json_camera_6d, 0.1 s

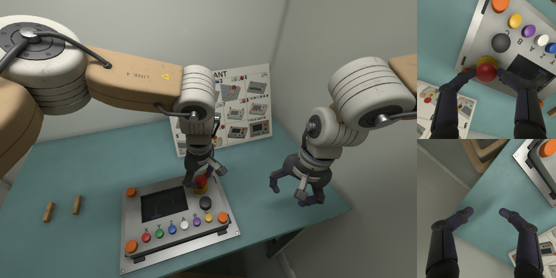R 209 146 466, 0 71 71, -83 -39 39, 48, tips 0 -33 146, 0 32 147. L -23 122 540, 0 70 72, -69 52 -51, 34, tips 0 26 146, 0 -25 147. Base. Camera 568, 0 -69 -72
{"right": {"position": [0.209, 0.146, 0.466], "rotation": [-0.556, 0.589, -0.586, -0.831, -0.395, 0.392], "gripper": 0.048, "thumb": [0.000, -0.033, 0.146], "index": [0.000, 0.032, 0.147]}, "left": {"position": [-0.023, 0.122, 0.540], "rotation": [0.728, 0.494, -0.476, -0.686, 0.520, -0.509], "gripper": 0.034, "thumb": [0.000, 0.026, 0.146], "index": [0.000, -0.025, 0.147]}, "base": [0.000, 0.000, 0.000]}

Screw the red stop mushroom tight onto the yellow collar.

{"right": {"position": [0.209, 0.146, 0.466], "rotation": [-0.556, 0.590, -0.585, -0.831, -0.394, 0.393], "gripper": 0.048, "thumb": [0.000, -0.033, 0.146], "index": [0.000, 0.032, 0.147]}, "left": {"position": [-0.024, 0.121, 0.540], "rotation": [0.727, 0.494, -0.476, -0.686, 0.520, -0.508], "gripper": 0.020, "thumb": [0.000, 0.020, 0.145], "index": [0.000, -0.018, 0.145]}, "base": [0.000, 0.000, 0.000]}
